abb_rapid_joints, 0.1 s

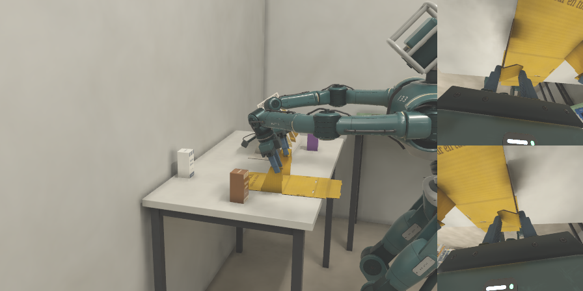R joints 88 22 -93 55 109 -97 33, 535 -151 108, -34 15 -93, -2 -99 -15, 38. L joints 87 9 -93 45 110 -97 34, 539 67 108, -35 -14 -93, -2 -99 16, 38. Torso joints 364. Base. Camera 301 1682 647, 27 -92 -27, -96 -28 -1
T_ROB_R: MoveAbsJ [87.6,22.1,-93.5,54.9,109.0,-97.4,32.8], vmax, fine, tool0;
T_ROB_R: g_MoveTo 37.9;
T_ROB_L: MoveAbsJ [87.5,8.9,-93.4,45.1,109.8,-97.2,34.0], vmax, fine, tool0;
T_ROB_L: g_MoveTo 37.8;
Set_torso [364.1];
Set_base [0.0,0.0,0.0];

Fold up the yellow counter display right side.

T_ROB_R: MoveAbsJ [87.7,22.5,-93.5,55.6,108.8,-96.9,33.1], vmax, fine, tool0;
T_ROB_R: g_MoveTo 15.8;
T_ROB_L: MoveAbsJ [87.4,9.0,-93.5,45.4,109.6,-96.7,34.0], vmax, fine, tool0;
T_ROB_L: g_MoveTo 15.8;
Set_base [-0.2,-0.3,0.0];
